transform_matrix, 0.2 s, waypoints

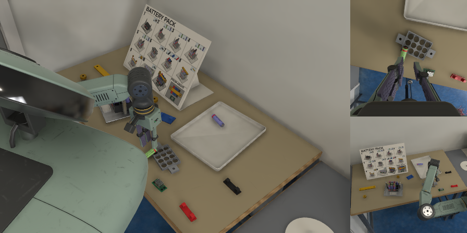R 592 24 99, 7 -4 -100, -23 -97 3, 25. Base. Camera -119 -362 925, 69 29 -67, 39 -92 0
matrix: 0.972 -0.227 0.069 0.592 -0.224 -0.974 -0.044 0.024 0.077 0.027 -0.997 0.099; gripper: 0.025
base: 0.000 0.000 0.000

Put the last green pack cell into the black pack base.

matrix: 0.871 -0.487 0.069 0.574 -0.484 -0.874 -0.049 0.058 0.084 0.009 -0.996 0.068
